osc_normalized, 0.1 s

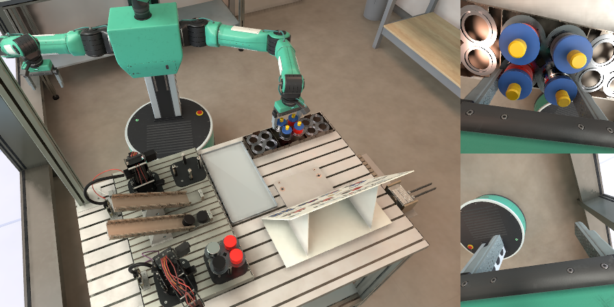R 295 -448 923, -1 -1 -100, 0 -100 1, 110. L 622 562 860, -1 0 -100, 25 -97 0, 102. Base. Camera 1591 198 1926, -62 8 -78, 14 99 -1

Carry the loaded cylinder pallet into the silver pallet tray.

[0.000, 0.000, 0.000, 0.000, 0.000, 0.000, -1.00, -0.002, 0.002, -0.013, 0.000, 0.000, 0.000, -0.55, 0.000, 0.000, 0.000]
